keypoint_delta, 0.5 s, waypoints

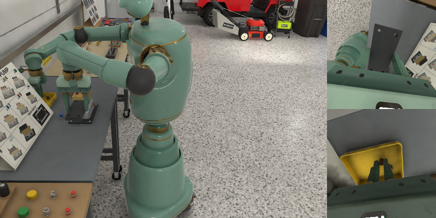R -627 681 1318, 0 100 0, -4 0 100, 12. L -303 514 909, 0 100 0, -100 0 -4, 58. Base. Camera 1567, 2 49 87, 100 -4 0

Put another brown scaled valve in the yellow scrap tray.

R500505500499499513500499488 L500499500525500501475500499 B500500500
